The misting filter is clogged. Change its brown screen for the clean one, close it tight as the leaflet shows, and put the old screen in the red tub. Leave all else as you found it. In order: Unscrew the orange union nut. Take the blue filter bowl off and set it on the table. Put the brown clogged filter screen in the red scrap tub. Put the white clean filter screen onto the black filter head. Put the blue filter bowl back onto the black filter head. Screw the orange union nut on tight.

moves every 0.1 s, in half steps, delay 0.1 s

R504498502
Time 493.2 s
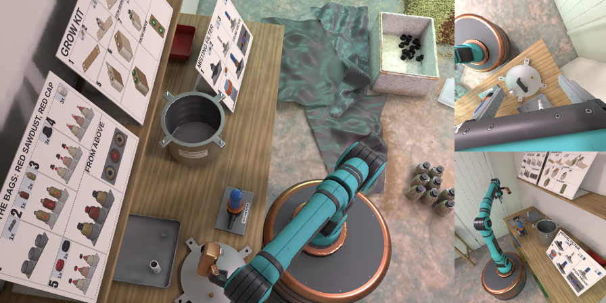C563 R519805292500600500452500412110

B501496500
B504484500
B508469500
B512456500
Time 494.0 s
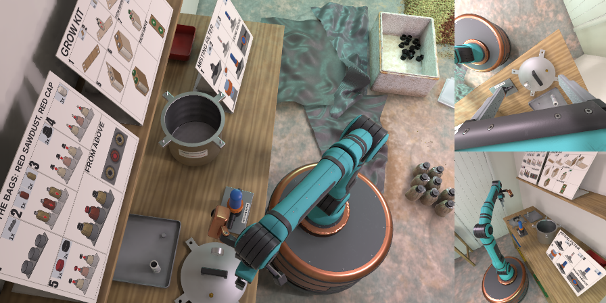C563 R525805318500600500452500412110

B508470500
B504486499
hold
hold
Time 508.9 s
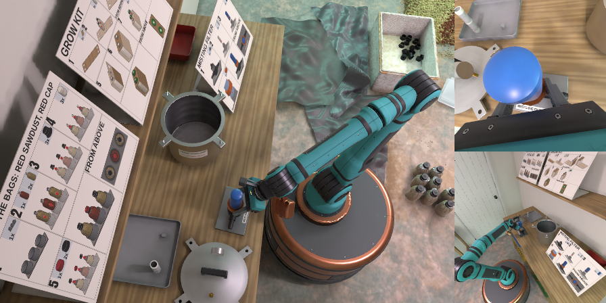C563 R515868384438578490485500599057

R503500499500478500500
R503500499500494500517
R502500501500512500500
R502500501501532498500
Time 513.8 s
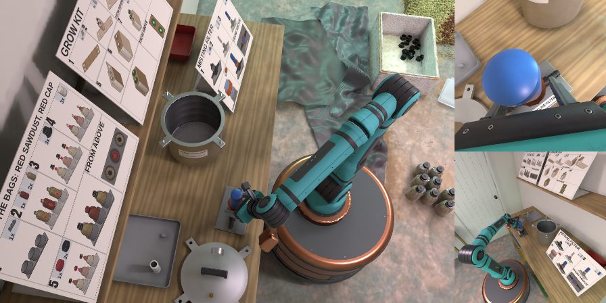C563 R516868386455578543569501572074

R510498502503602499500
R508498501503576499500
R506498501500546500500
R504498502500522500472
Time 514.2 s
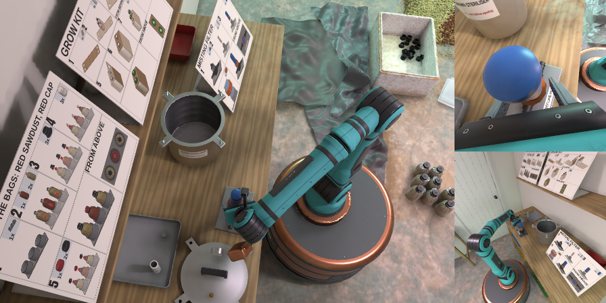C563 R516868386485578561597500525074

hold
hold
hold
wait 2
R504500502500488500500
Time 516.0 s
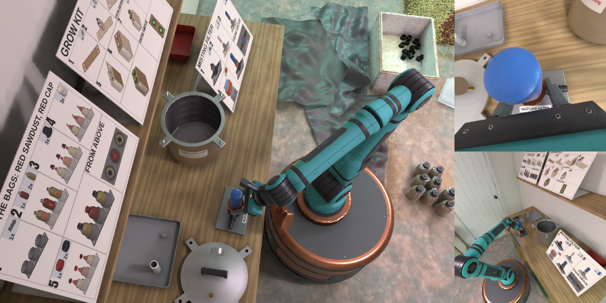C563 R515868384437578503506501600058

R503500497502442501500
R503498497502460501500
R503498499502478501500
R503498499502494501516
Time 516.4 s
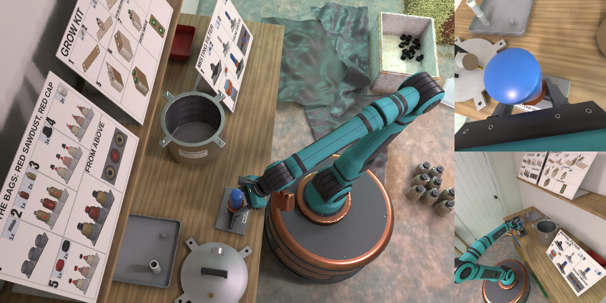C563 R515868384439578483474501597057

R502498501500514500500
R501498503500532500500
R501498503500552500500
R501498503502564501500
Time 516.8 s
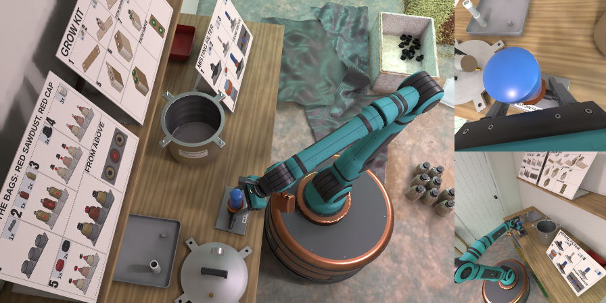C563 R515868384438578488482501598073

R501496503502576501500
R500496504502590501500
R502498505500604500500
R502498505500616500500
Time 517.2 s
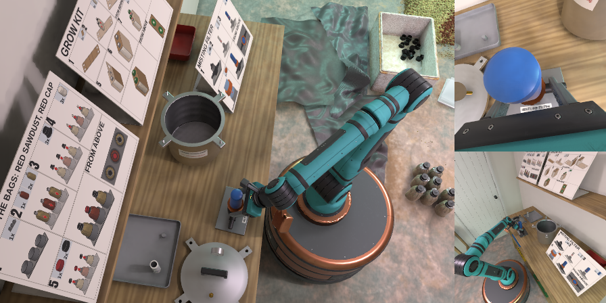C563 R515868385440578517527500596073

R505498504502624501500
R506498505502626501500
R509498504502622501500
R510498502502600501500
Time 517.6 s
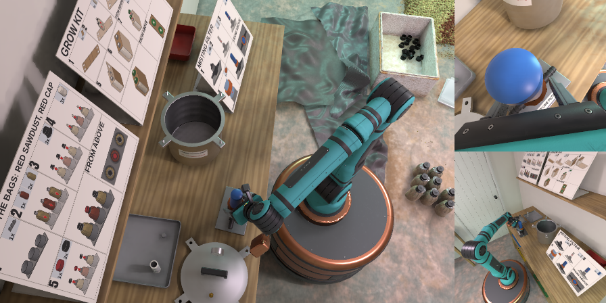C563 R516868386460578548577500564073

R508498501503572499500
R506498501501542498500
R505498502501520498472
hold
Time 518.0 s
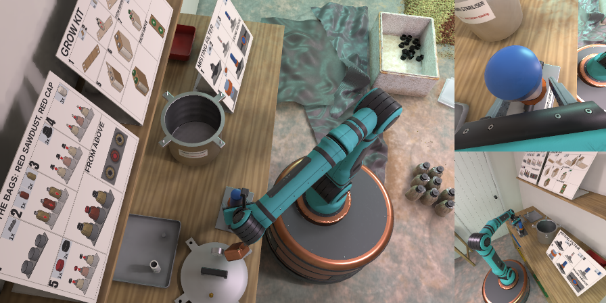C563 R516868386487578561598500520073

hold
hold
hold
R504498502500490500500
R504500502500476500500
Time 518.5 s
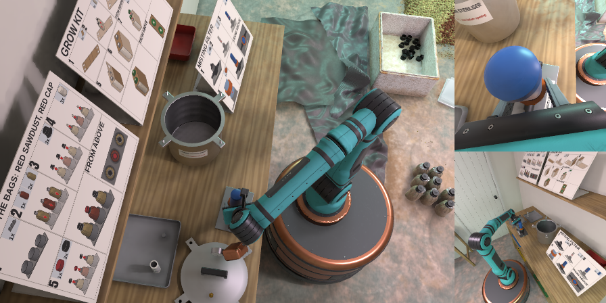C563 R517868386488578562598500519058

R504500502500452500500
R501502503500430500500
R499502502500410500500
R500502500500400500500
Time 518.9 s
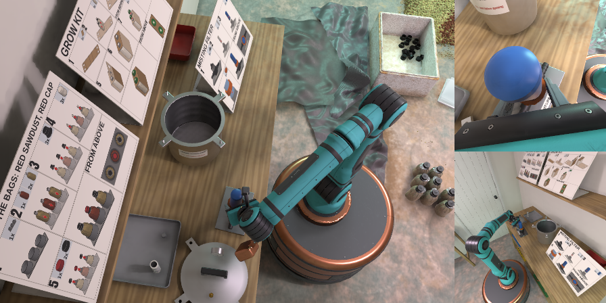C563 R516868386471578556589500546058

R500502500500396500500
R500502500500396500500
R500502500500398500500
R500502500500400500500
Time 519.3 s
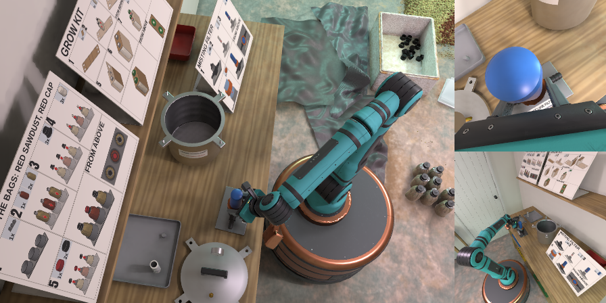C563 R515868385445578530547500588058

R501502498500406500500
R501502498500416500500
R501502498500426500500
R501500498500442500500
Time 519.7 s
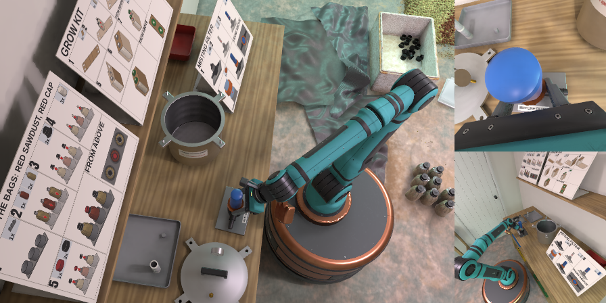C563 R515868384437578497495500600058

R501498498500458500500
R501498498500476500500
R500498500500492500516
R502498501500512500500
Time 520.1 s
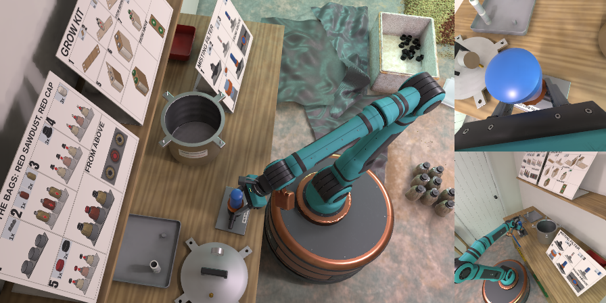C563 R515868384440578482472500596058

R501498503500530500500
R502498501500550500500
R501498503500564500500
R500498504500576500500
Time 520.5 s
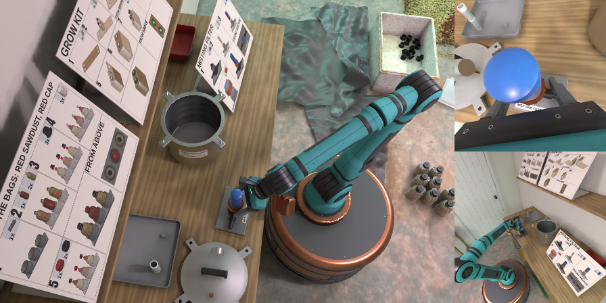C563 R515868384438578493490500599074

R500498504500590500500
R502498505502602501500
R502496505502614501500
R505496504502624501500
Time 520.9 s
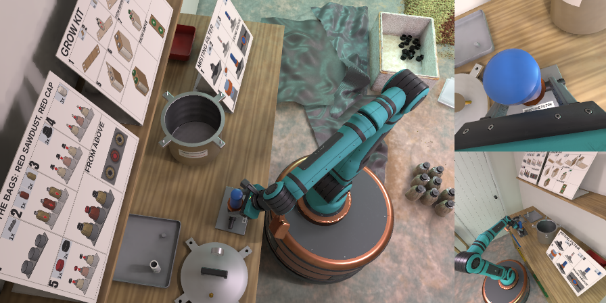C563 R515868385443578525540500592074

R506498505502626501500
R509498504502622501500
R510498502503602499500
R508496501501576498500
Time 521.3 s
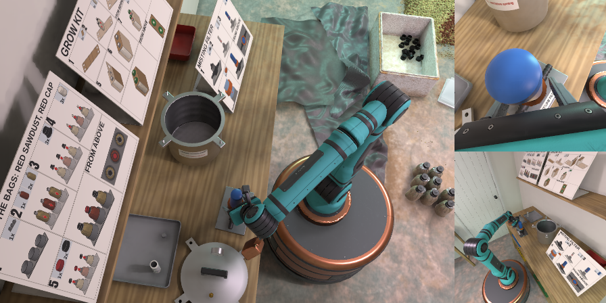C563 R516868386472578556590501544074

R506498501501546498500
R505498502500522500472
R504498502
hold
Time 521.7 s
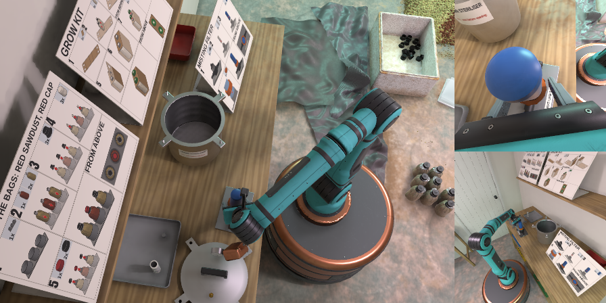C563 R517868386488578561598500519059

hold
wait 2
R504500502500488500500
R504500502500474500500
R502502501500448500500
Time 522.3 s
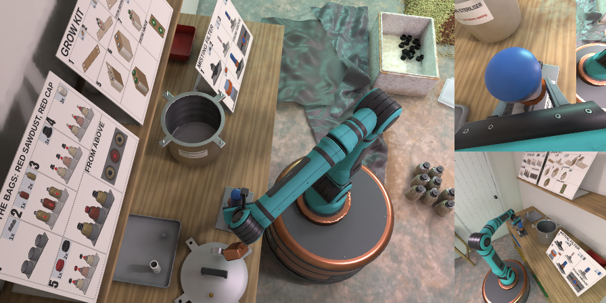C563 R517868386486578561598500522057

R502502501500428500500
R500502500500410500500
R500502500500400500500
R498502499500396500500
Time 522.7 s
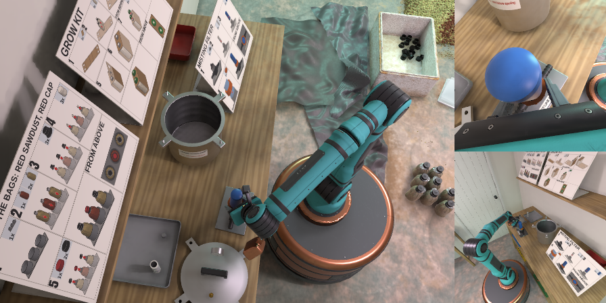C563 R516868386462578550580500559057

R498502499500396500500
R498502499500398500500
R501502498500400500500
R501502498500408500500
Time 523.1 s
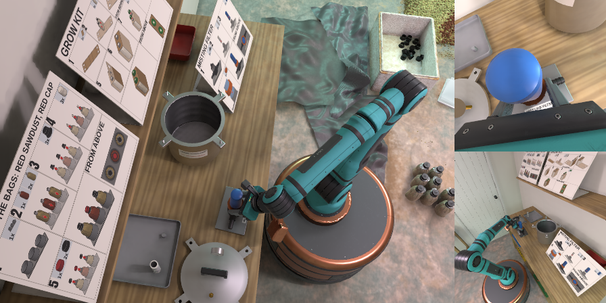C563 R515868385440578520532500595057

R501502498500416500500
R501502498500428500500
R502500496500442500500
R502498496500460500500
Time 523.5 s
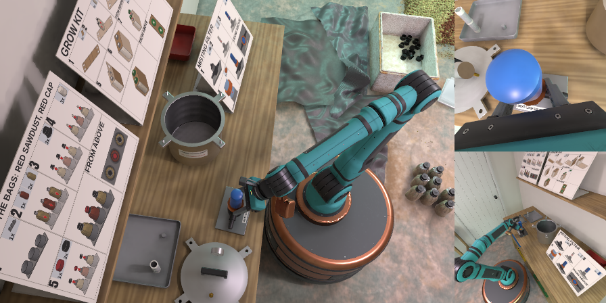C563 R515867384438578490484500599057

R501498498500478500500
R503498499500496500517
R502498501500514500500
R502498501500532500500
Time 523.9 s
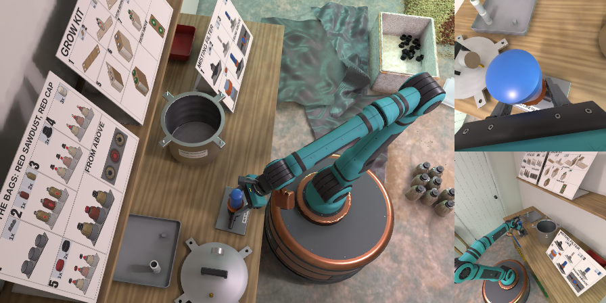C563 R515867384440578483473500596072

R501500503500552500500
R501498503500564500500
R500498504502576501500
R500496504502590501500
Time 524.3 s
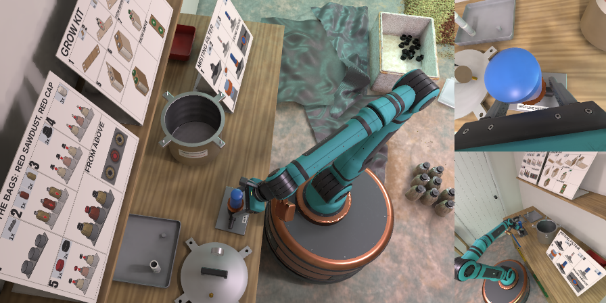C563 R515868384438578500501501600074

R502498505502604501500
R502496505500616500500
R504498506502624501500
R506498505502626501500
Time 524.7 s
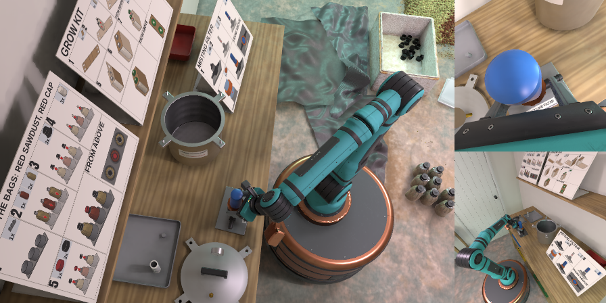C563 R515867385449578535557500582074

R509498504502622501500
R510498502502600501500
R508498501501572498500
R506498501501542498500
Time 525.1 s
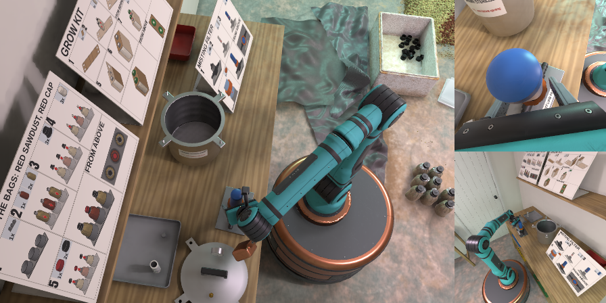C563 R516868386480578559595501531074

R505496502501520498472
hold
hold
hold
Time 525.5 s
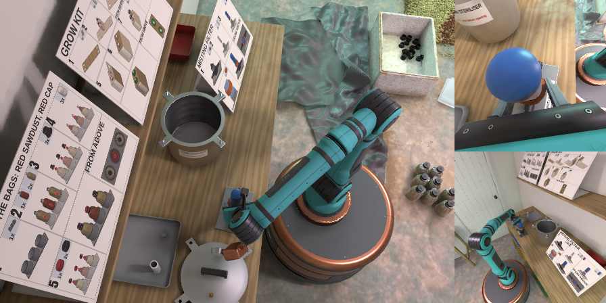C563 R517867386488578562598500519057

R502498501500498500500
R502498501500490500500
R504498502500476500500
R501498503500452500500
R501498503500430500500
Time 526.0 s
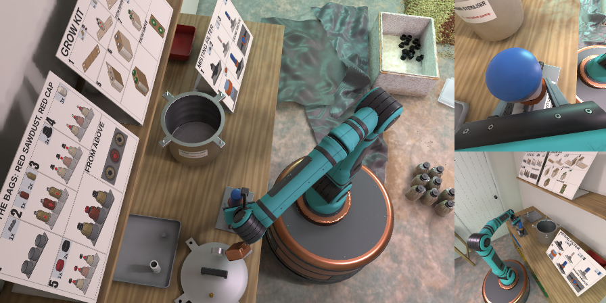C563 R517867386483578560596500526057

R499498502500412500500
R500498500500402500500
R498498499500396500500
R498498499500396500500
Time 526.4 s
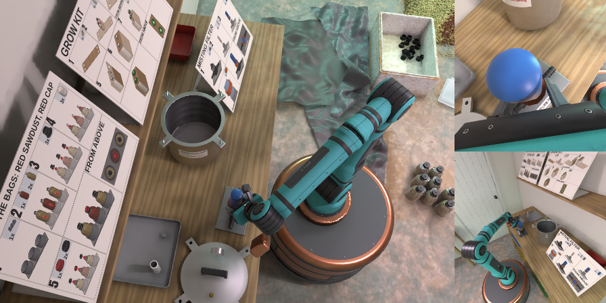C563 R516867385456578545572500570057

R498498499500396500500
R501498498500398500500
R501496498500406500500
R502494496500414500500
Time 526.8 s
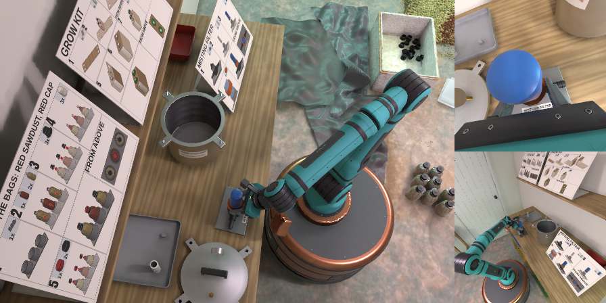C563 R515867385439578512520500598057

R502490496501426503500
R502488496500440504500
R502488496500456504500
hold
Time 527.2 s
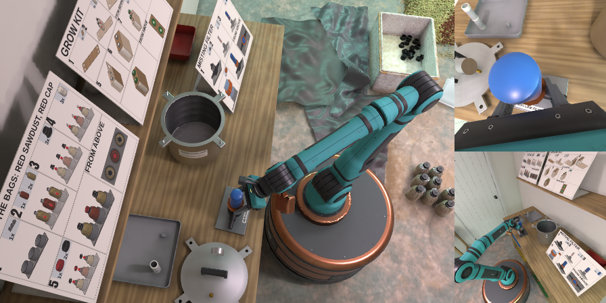C563 R515866384439578486479500598057

hold
R501498498500496500500
hold
hold
